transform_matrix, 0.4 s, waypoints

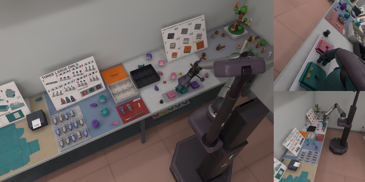R 454 -12 28, 2 0 -100, -1 100 0, 74, tips 15 2 125, 24 91 125, 6 93 126, -10 41 59, -22 41 54. Base. Camera -404 719 1526, 54 -21 -81, -42 -91 -5
matrix: -1.000 -0.013 0.023 0.454 -0.013 1.000 0.000 -0.012 -0.023 0.000 -1.000 0.028; gripper: 0.074; thumb: 0.015 0.002 0.125; index: 0.024 0.091 0.125; middle: 0.006 0.093 0.126; ring: -0.010 0.041 0.059; little: -0.022 0.041 0.054
base: 0.000 0.000 0.000

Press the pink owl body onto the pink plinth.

matrix: -1.000 0.018 0.020 0.465 0.018 1.000 0.003 -0.012 -0.020 0.003 -1.000 0.058; gripper: 0.073; thumb: 0.015 0.003 0.125; middle: 0.007 0.092 0.126; ring: -0.010 0.040 0.064; little: -0.022 0.040 0.058
